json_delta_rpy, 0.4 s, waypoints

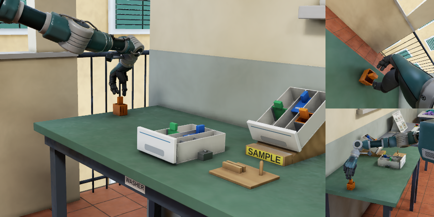R 570 224 99, 12 6 -99, -43 90 0, 43, tips 15 18 125, 24 76 125, 7 75 126, -10 40 66, -21 39 60. Base. Camera 280 -1535 395, 26 95 -20, 97 -26 2

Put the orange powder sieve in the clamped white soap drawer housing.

{"arm": {"position": {"x": 0.8, "y": 0.7, "z": -25.6}, "rotation": {"roll": -0.1, "pitch": -0.1, "yaw": -0.1}, "grip": 0.28, "thumb": {"thumb_x": 0.1, "thumb_y": 8.4, "thumb_z": 0.2}, "index": {"index_x": 0.0, "index_y": -8.4, "index_z": 0.0}, "middle": {"middle_x": 0.0, "middle_y": -9.8, "middle_z": 0.0}, "ring": {"ring_x": -0.1, "ring_y": 0.1, "ring_z": -0.3}, "little": {"little_x": 0.2, "little_y": -0.1, "little_z": 0.1}}, "base": {"forward": 0.0, "left": -0.2, "turn_left": 0.0}}
